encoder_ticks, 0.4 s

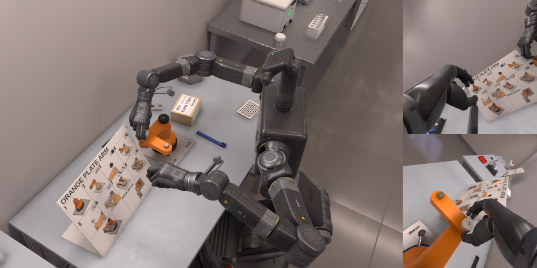R joints 92 19 -79 71 106 -68 -34, 536 22 212, 0 0 -100, 10 100 0, 45, tips 15 16 124, 24 77 125, 6 77 125, -10 40 66, -22 39 59. L joints 70 109 -45 128 95 -36 16, 400 370 372, 51 -14 -85, -82 22 -53, 30, tips 15 -24 124, 24 -69 126, 6 -69 125, -10 -40 66, -22 -40 59. Torso joints 278. Base. Camera 222 1128 1423, 5 -69 -73, -99 -14 7
3099,2259,1147,2858,3256,1269,1658,45,15,16,124,24,77,125,6,77,125,-10,40,66,-22,39,59,2849,3287,1536,3508,3127,1641,2234,30,15,-24,124,24,-69,126,6,-69,125,-10,-40,66,-22,-40,59,278,0,0,2048

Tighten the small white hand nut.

3100,2086,1206,2519,3351,965,1133,46,15,16,124,24,77,125,6,77,125,-10,40,66,-21,39,59,2849,3286,1537,3509,3125,1640,2236,30,15,-24,125,24,-69,126,6,-69,125,-10,-40,66,-22,-40,59,278,0,0,2048
